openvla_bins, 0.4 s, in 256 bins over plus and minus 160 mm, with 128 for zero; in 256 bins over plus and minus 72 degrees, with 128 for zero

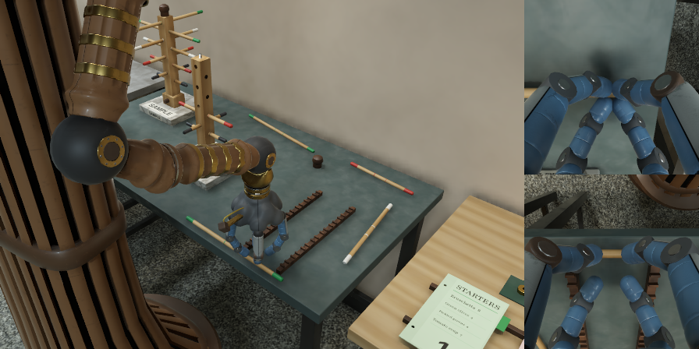R -12 189 1215, -1 83 56, -5 -56 82, 36, tips 0 -28 179, 28 0 179, 0 28 179, -28 0 179. L -650 -217 1832, 0 83 56, -100 1 -2, 8, tips 0 14 176, 14 2 177, -3 -14 177, -14 -1 177. Camera 1657, 1 -83 -56

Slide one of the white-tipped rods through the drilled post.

128 128 128 128 128 128 47 128 128 128 128 128 128 128 128 128 128 128 128 132 126 122 128 128 128 0 128 128 128 128 128 128 128 128 128 128 128 128
